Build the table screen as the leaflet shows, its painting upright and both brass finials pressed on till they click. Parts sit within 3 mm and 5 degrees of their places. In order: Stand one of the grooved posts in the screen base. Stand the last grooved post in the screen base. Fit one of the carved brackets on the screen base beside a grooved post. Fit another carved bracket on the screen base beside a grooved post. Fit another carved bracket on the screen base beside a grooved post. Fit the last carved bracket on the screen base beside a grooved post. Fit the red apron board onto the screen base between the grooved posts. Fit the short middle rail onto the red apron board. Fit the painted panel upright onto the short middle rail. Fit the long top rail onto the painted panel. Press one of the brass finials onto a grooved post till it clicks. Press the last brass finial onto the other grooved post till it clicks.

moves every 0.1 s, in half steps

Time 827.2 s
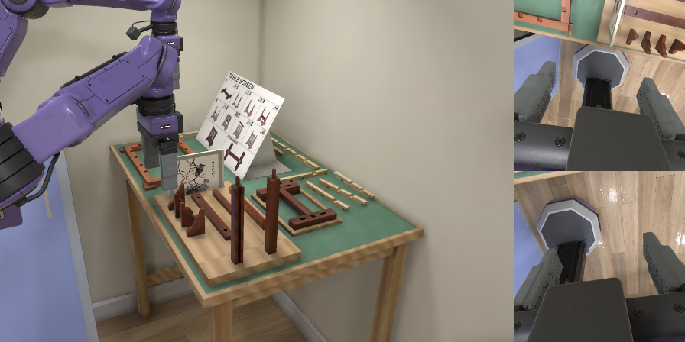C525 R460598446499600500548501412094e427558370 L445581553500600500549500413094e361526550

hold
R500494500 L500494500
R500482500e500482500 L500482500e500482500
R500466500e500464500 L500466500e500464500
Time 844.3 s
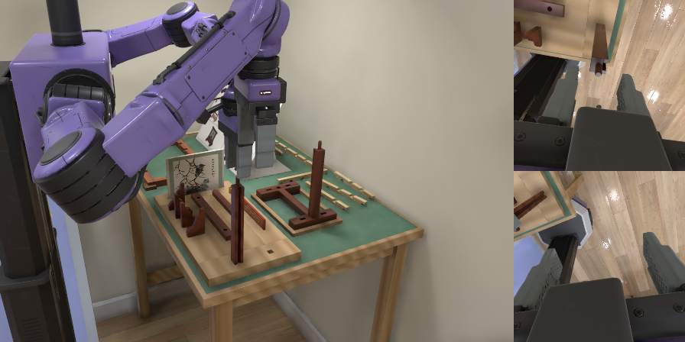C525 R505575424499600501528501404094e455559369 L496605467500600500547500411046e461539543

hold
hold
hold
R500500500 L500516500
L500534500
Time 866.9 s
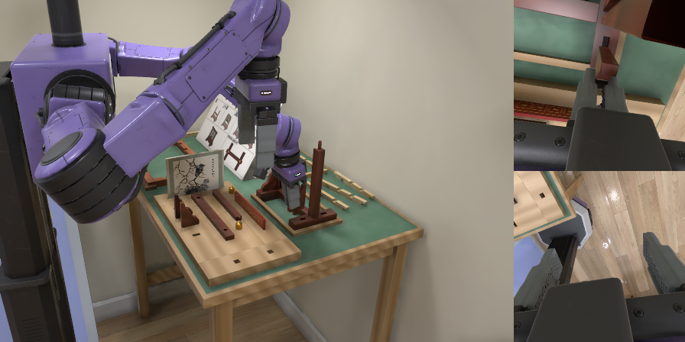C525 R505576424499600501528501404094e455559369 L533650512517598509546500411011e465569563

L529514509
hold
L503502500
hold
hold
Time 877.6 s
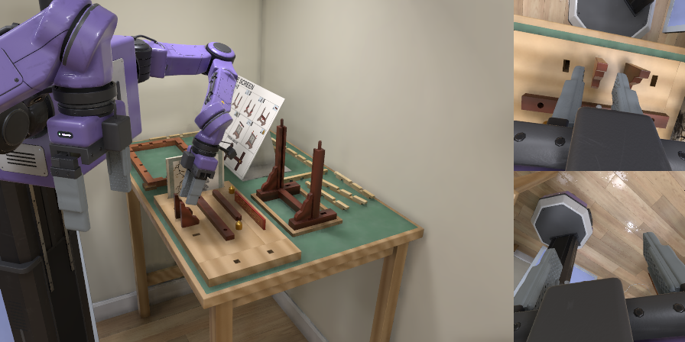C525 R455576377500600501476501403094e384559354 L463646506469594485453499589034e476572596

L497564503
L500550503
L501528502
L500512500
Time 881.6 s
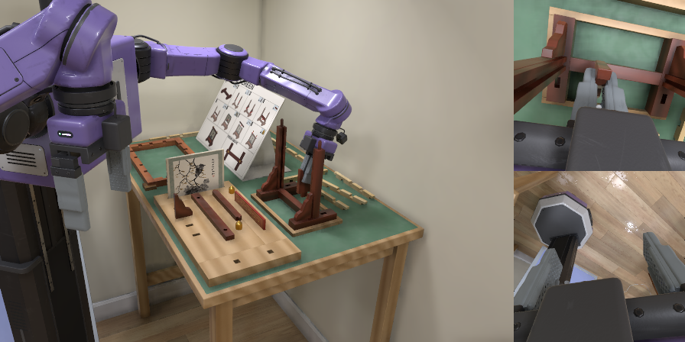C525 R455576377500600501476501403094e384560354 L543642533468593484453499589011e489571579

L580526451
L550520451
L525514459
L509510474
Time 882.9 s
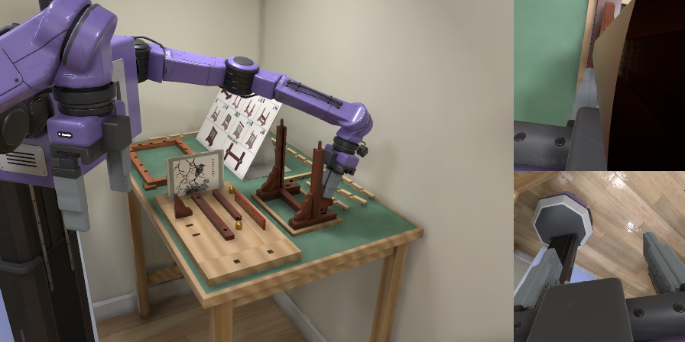C525 R455576377500600501476501403094e384559354 L554648523470594485453499588011e495575560

L500514500
L502514499
L500514500
L501512502
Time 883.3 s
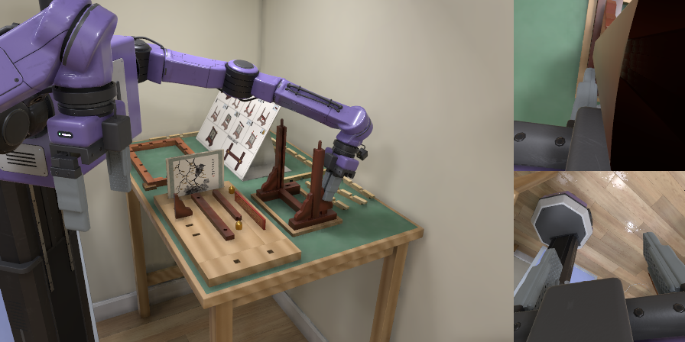C525 R455576376500600501476501403094e384559354 L554650523469594484453499589011e495577559

L500516503
L501514502
L501514502
L501512502
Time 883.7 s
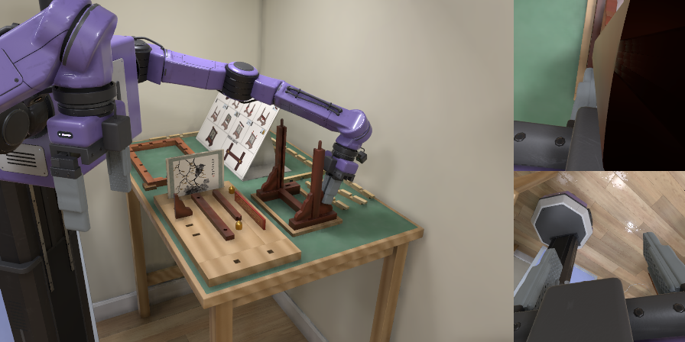C525 R455576377500600501476501403094e384560354 L554652523469594484453499588011e495578558

L500508500
hold
hold
R501496502 L501500502
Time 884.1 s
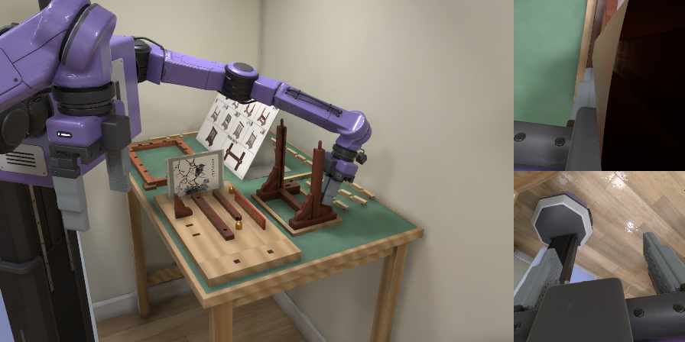C525 R455576377500600501476501403094e384559354 L554653523469594484453500588011e495578557

hold
hold
R500498500
R500494500 L500500500
hold
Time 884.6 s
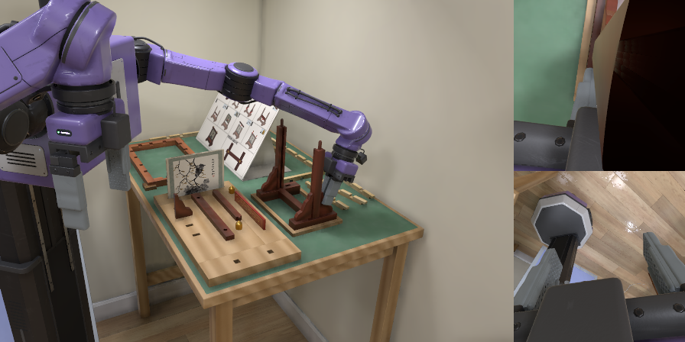C525 R455575376500600501476501403094e384559354 L554653523469594484453499588011e495578557

hold
hold
hold
L500500500500500500523
hold
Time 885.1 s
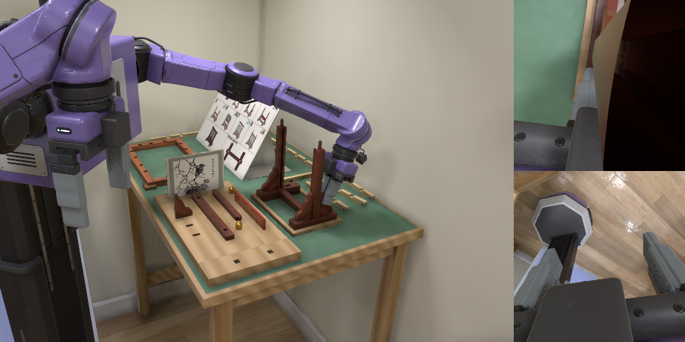C525 R455574376500600501476501403094e384559354 L554653523469594485453499588013e495578558

hold
hold
L504486502
L511466506
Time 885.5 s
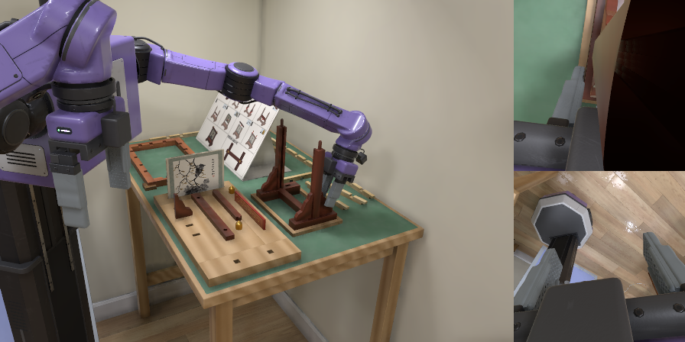C525 R455574377500600501476501403094e384559354 L554652523469594484453499588034e495578558

L515448514
L511440522
L495442534
L472454543
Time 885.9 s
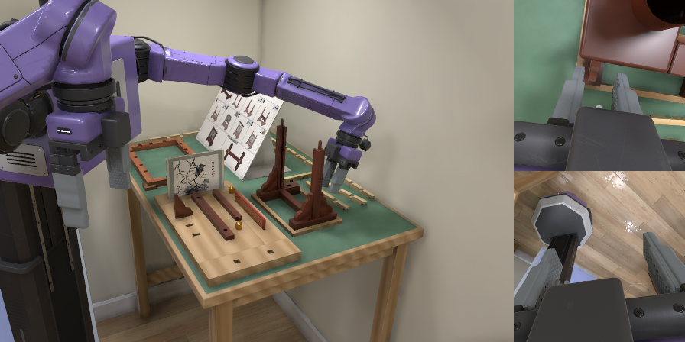C525 R455574376500600501476501403094e384559354 L556643527470594485453499588034e495573561

L439470546
L407482539e449482627
L382490521e438488621
L373490497498502501500e439490601
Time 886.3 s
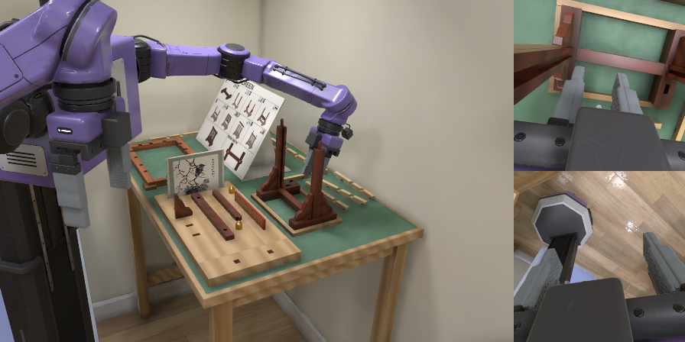C525 R455574377500600501476501403094e384559354 L542638534470594485453500588034e487569582

L371492474498506501500e448490575
L372494457500512503500e460492551
R502500499 L376496449500516503500e472496532
L381498442500520503500e483496520
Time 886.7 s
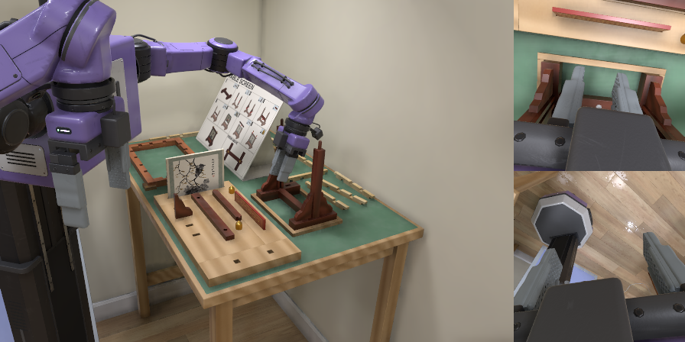C525 R455574376500600501476501403094e384559354 L519637528470594486459500591034e479568594

L384500440500520503500e492500507
L385502436500520503500e502504499
L385502433498520501500
L386504430498522501500
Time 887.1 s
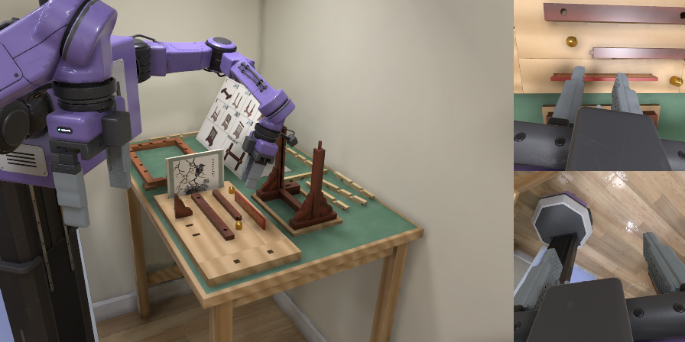C525 R455574377500600501476501403094e384558354 L498637517468594490470500595034e478568594

L387502429498522501500
L390502429501520502500e533510458
L391500428500518500500
L394502428498516501500
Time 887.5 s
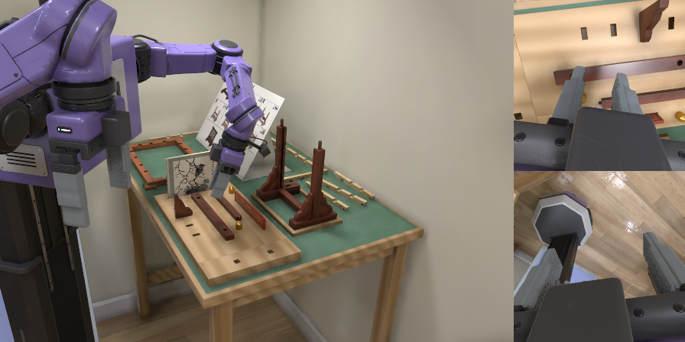C525 R455574377500600501476501403094e384558354 L478638504467594495483499598034e484569587

L406500436498510501500
L424500450498506501500
L448500465
L474500483e508508482
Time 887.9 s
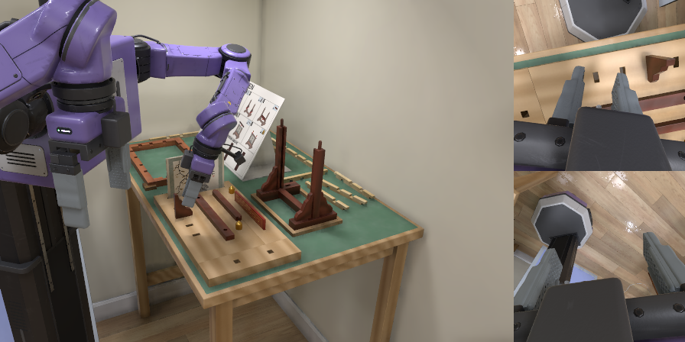C525 R455574376500600501476501403094e384558354 L464638494467594496488500599034e489570578

Le500508494
hold
hold
hold
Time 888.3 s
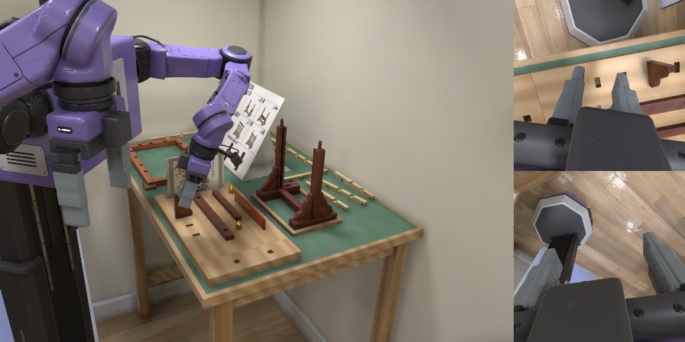C525 R455574377500600501476501403094e384558354 L463638493466594496488500599034e490571577

B500500504
B500500516
B500500534
R503494503 L501496504 B500500550
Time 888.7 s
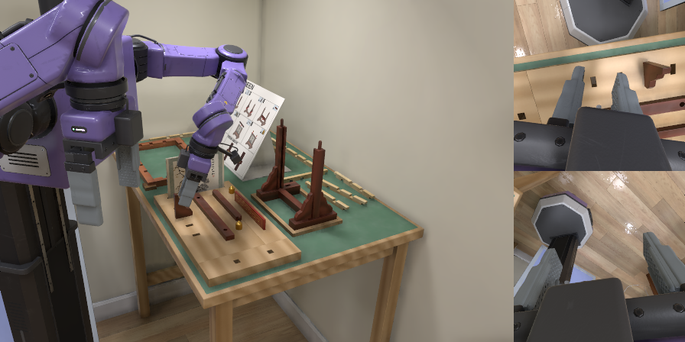C525 R460574379500600501480501402094e390559354 L462638496467594494483500599034e485571581

B500500561
R502496506 B500500566
B500500567
R500500500 B500500563
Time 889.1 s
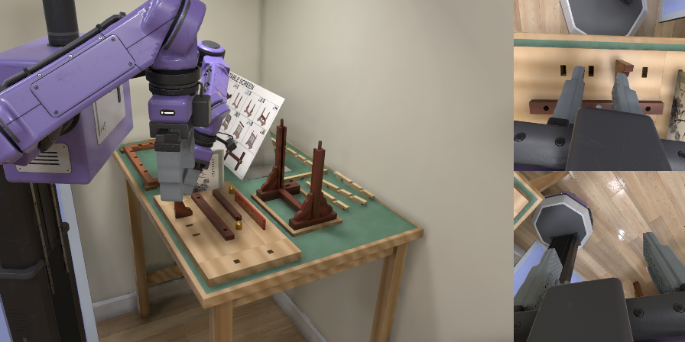C525 R481574395500600501499501400094e416558356 L460637510468594488465500594034e466570598

B500500554
B500500540
R499500498 B500500523
R497500497
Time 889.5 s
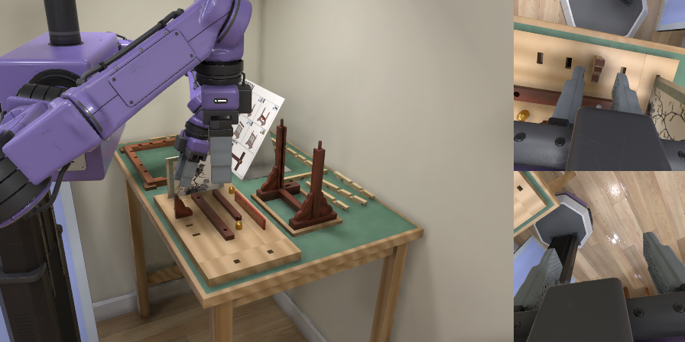C525 R492574407499600500512500401094e433557360 L457637518470594484453500588034e452570606

R496504495 L499504496
hold
R499504498
hold
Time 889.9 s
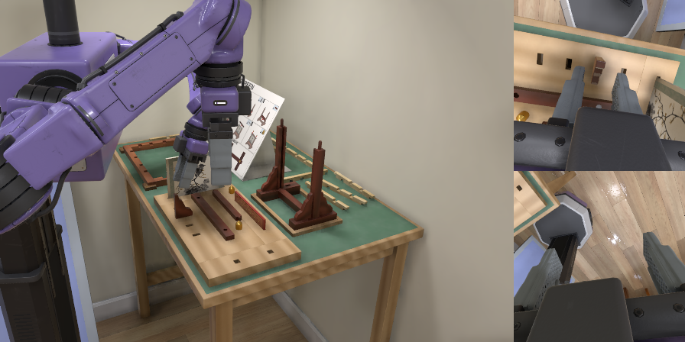C525 R491574406500600501512501401094e433558360 L457638517470594484453500588034e452571606

hold
hold
hold
L500516500
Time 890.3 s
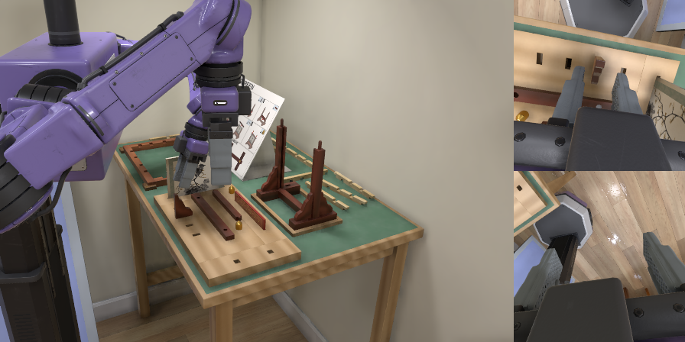C525 R491574406500600501512501401094e433559360 L457638518470594484453500588034e452571606

L500538500
L500560500
L500572500
L500566500e496538493
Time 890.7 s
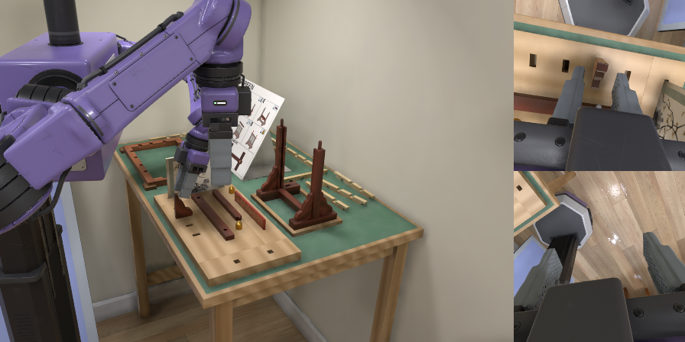C525 R491574406500600501512501401094e433559360 L457647518470594484453500588034e453575605

L499552498e496534495
L499528498
L500512500
hold
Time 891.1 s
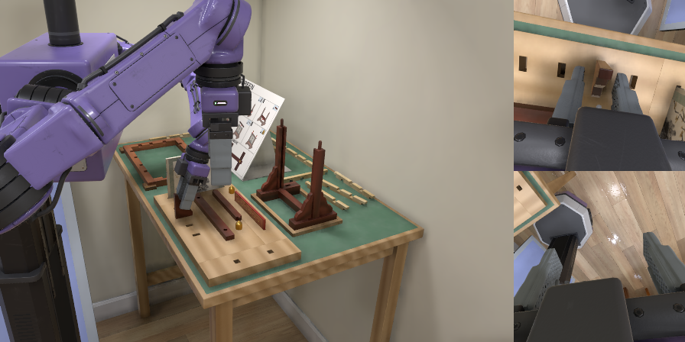C525 R491574406500600501512501401094e433559360 L457654517470594484453500588034e452579604

hold
L498500501500500500466
hold
hold
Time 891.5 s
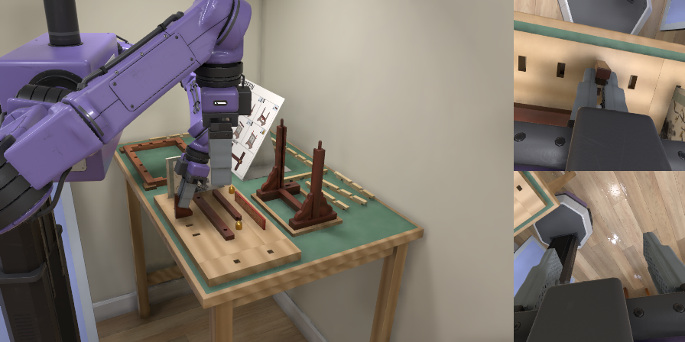C525 R491574406500600501512501401094e433559360 L457654517470594484453500588011e452579604

L500500500
L500496500
L501480502
L503464503
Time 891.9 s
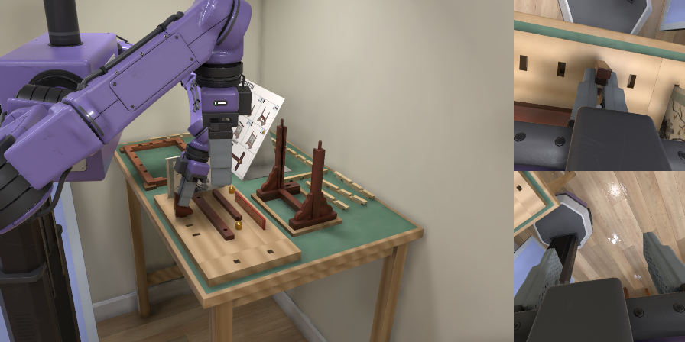C525 R491574406500600501512501401094e433559360 L457652518470594484453500588011e452579604

L508460503
L518466503
L544472502
L571474502e517488486
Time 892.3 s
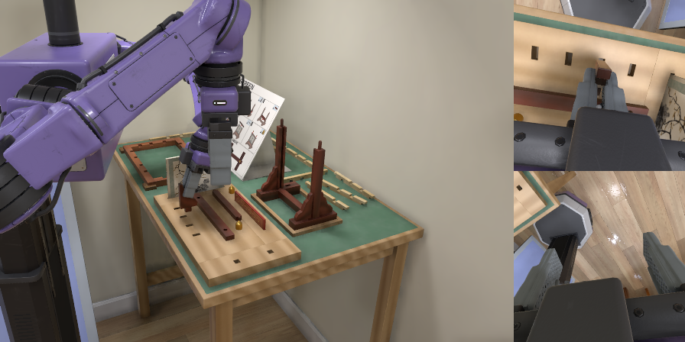C525 R491574406500600501512501401094e433559360 L462646518470594484453500588011e453575604

L600476505e521490479
L618476511e524490476
L629476514e529488467
L629478517e532488464
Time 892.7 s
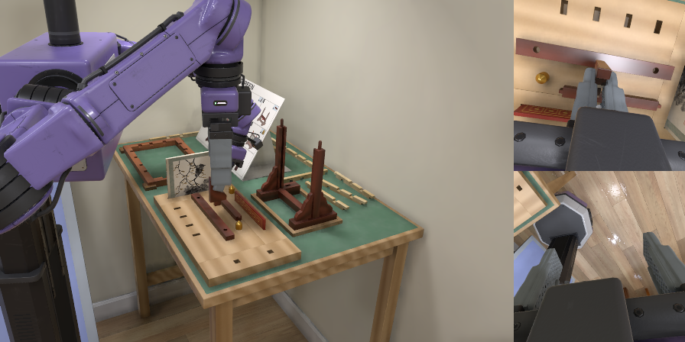C525 R491574406500600501512501401094e433559360 L483641520469594484453500589011e458573600

L628480521e531490460
L627480527e530490461
L624482535e528494457
L619484545e528496457
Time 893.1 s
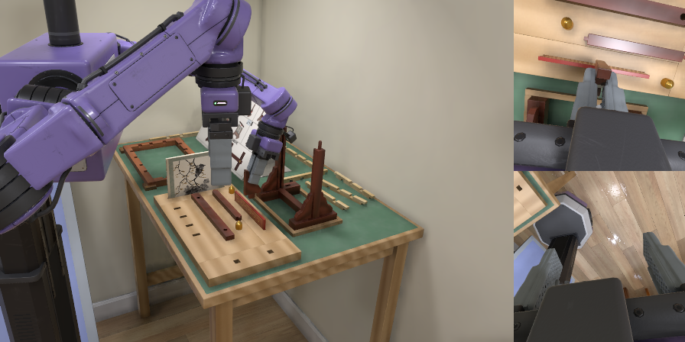C525 R491574406500600501512501401094e433559360 L506638525469594484453500589011e464571592

L615490559e524500458
L610494571e521502457
L599500586e518506460
L587506597
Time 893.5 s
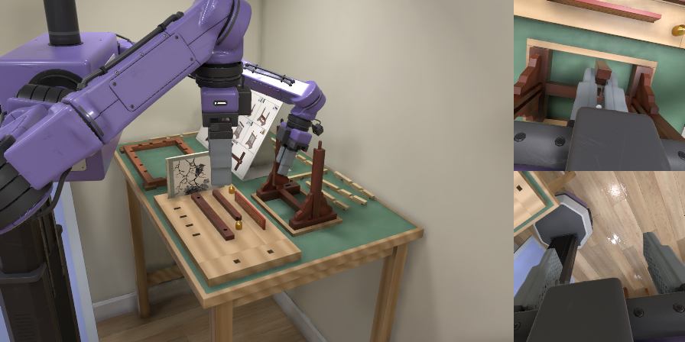C525 R491574406500600501512501401094e433559360 L526637538469594484453500589011e468571584

L572514607
L556522613
L531530611
L509534601
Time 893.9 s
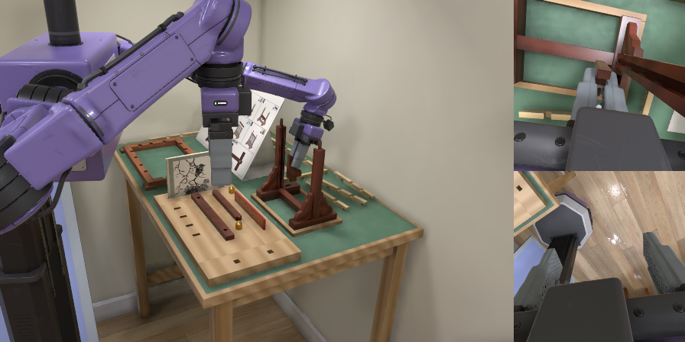C525 R492574406500600501512501401094e433559360 L535641557469594483453500588011e470573578

L491536577
L481532548
L484522522
hold
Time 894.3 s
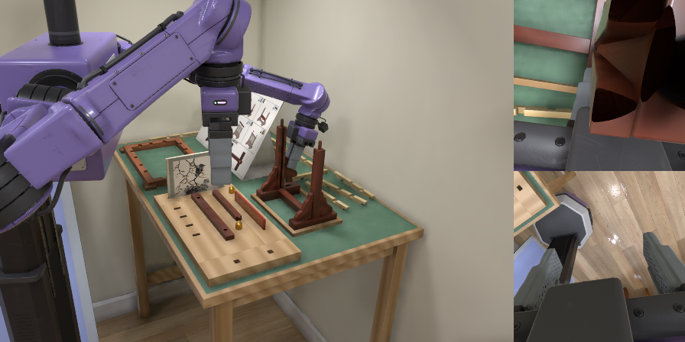C525 R491574406500600501512501401094e433559360 L532646566470594484453500588011e468575583

L498502501
hold
hold
hold
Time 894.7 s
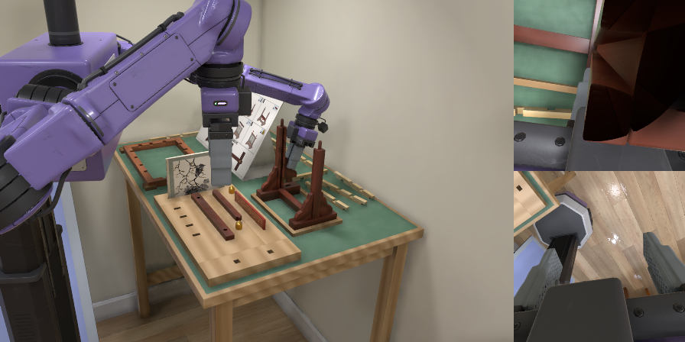C525 R491574406499600501512501401094e433559360 L532646566470594484453500588011e468575583

hold
hold
hold
hold
L499502498
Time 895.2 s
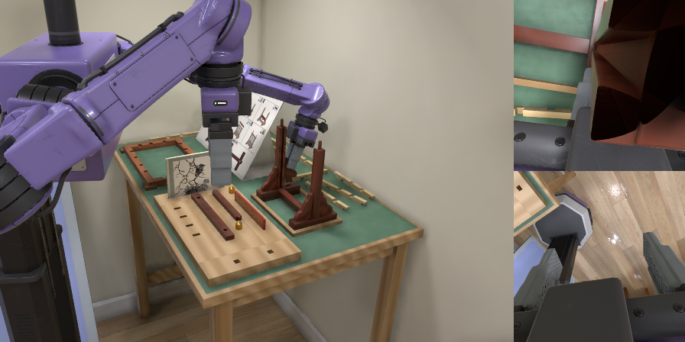C525 R491574406500600501512501401094e433559360 L532646566470594484453500588011e468575583

L497504497
L496508495
L497512497
L499514498
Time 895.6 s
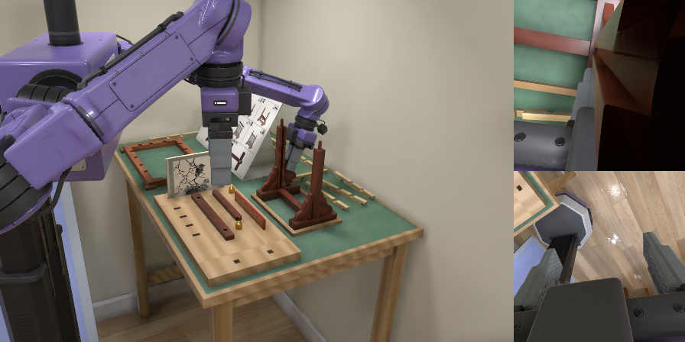C525 R491574406500600501512501401094e433559360 L532648565470594484453500588011e468576584

L500514500
L500512500
L501512502
L501514502
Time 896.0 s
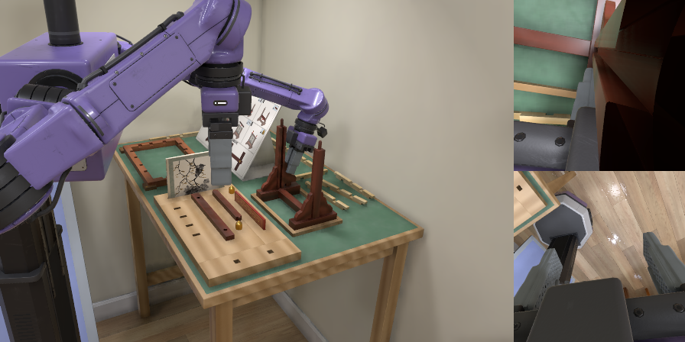C525 R491574406500600501512501401094e433559360 L532650565470594484453500588011e468577582

L501514502
L500514500e499514493
L500512500
L500510500
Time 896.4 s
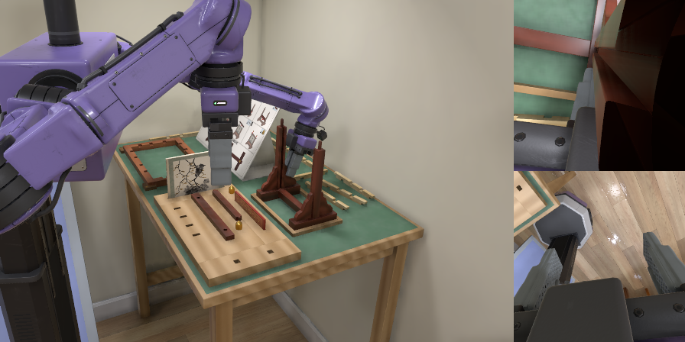C525 R491574406500600501512501401094e433559360 L532652565470594484453500588011e468579581

hold
hold
hold
L500504500500500500523
hold
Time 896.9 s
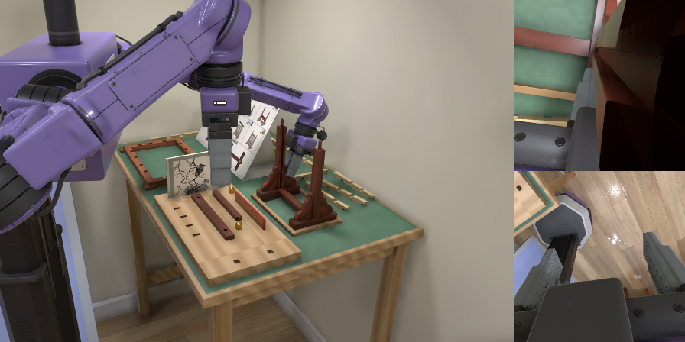C525 R491574406500600501512501401094e433559360 L532653565470594484453500588023e468579581

hold
hold
L501496502
L505480503
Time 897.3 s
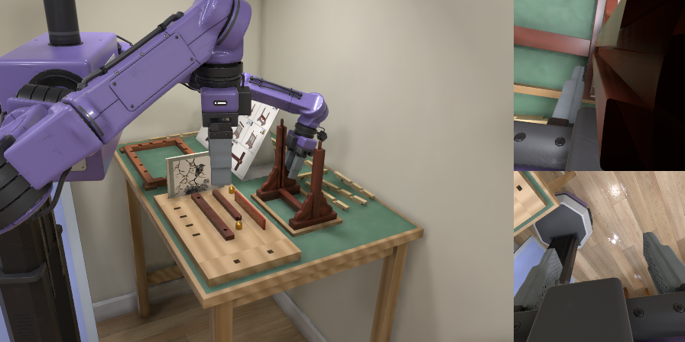C525 R491574406500600501512501401094e433559360 L532653565470594484453500588034e468579581

L514460507
L521436503502496499500
L526420493502488499500
L526412472503472495500
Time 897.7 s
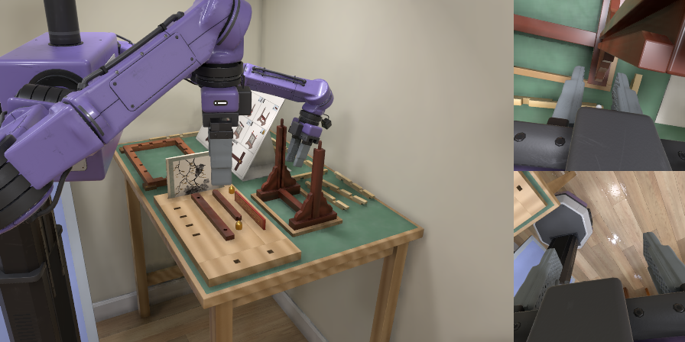C525 R492574406499600501512501401094e433559360 L536641565471594483449500586034e469575580

L522412449506454492500
L509422431509440489500e483456550
L493434419511434491500e478460551
L472454416511430491500e470464553
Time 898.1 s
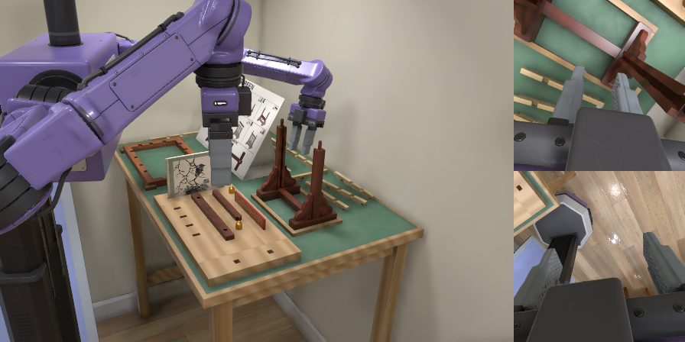C525 R491574406499600501512501401094e433559360 L537627552484597481422499562034e467566587

L453474416512430492500
L439494418512428492500
L427514420514426495500
L424532423516424497500e491474511
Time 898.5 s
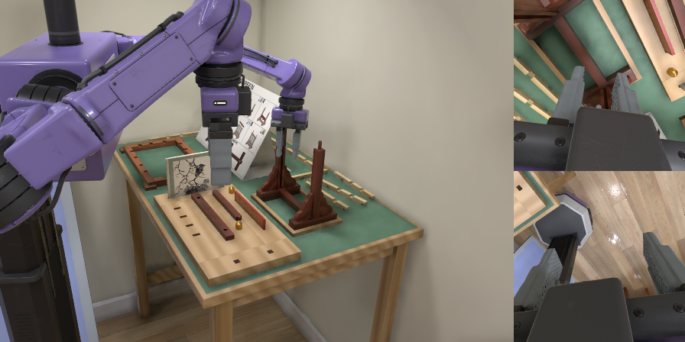C525 R491574406499600501512501401094e433559360 L526627537497599486402500521034e462559595

L427544426516424500500e503482495
L431556427514424501500e516488476
L437562431515424502500e525488459
L439570434514434504500e530496450
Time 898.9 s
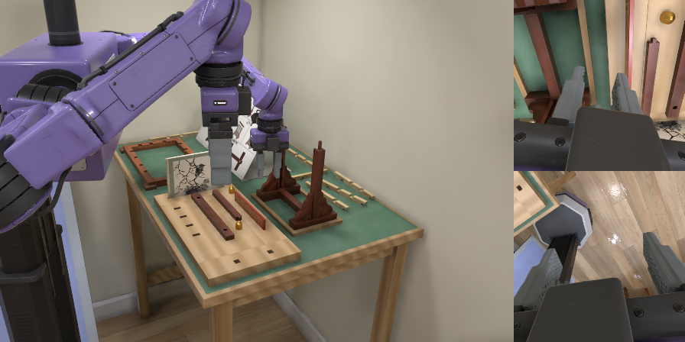C525 R491574406500600501512501401094e433558360 L513637524501600496404500473034e464556592

L444570440511446504500e530506447
L456564453505464503500e524512455
L471554470503480503500e516520470
L487534485
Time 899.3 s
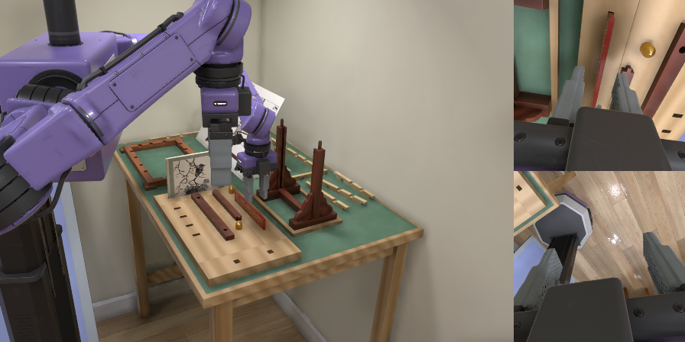C525 R491574406500600501512501401094e433559360 L506648516500600500411500454034e469558583

L495516494500498500500
hold
hold
hold
